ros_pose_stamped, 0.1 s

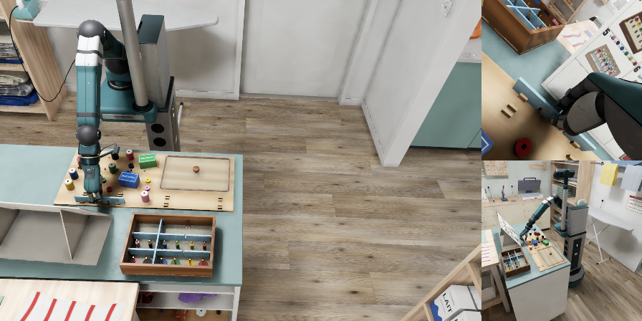R 30 624 40, 0 0 -100, -3 100 0, 0, tips 15 39 123, 21 54 125, 4 54 125. Base. Camera -413 1434 1133, -5 -68 -73, -100 1 6
pose: {position: {x: 0.0298, y: 0.6241, z: 0.0398}, orientation: {x: -0.013, y: 1.000, z: -0.001, w: 0.000}}
gripper: {position: 0.0000}
thumb: {thumb_x: 0.0153, thumb_y: 0.0392, thumb_z: 0.1234}
index: {index_x: 0.0211, index_y: 0.0542, index_z: 0.1252}
middle: {middle_x: 0.0041, middle_y: 0.0539, middle_z: 0.1246}
base: {forward: 0.0000, left: 0.0000, turn_left: 0.000}

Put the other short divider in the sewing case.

pose: {position: {x: 0.0290, y: 0.6237, z: 0.0465}, orientation: {x: -0.013, y: 1.000, z: -0.001, w: 0.000}}
gripper: {position: 0.0002}
thumb: {thumb_x: 0.0172, thumb_y: 0.0531, thumb_z: 0.1183}
index: {index_x: 0.0203, index_y: 0.0437, index_z: 0.1210}
middle: {middle_x: 0.0041, middle_y: 0.0478, middle_z: 0.1226}
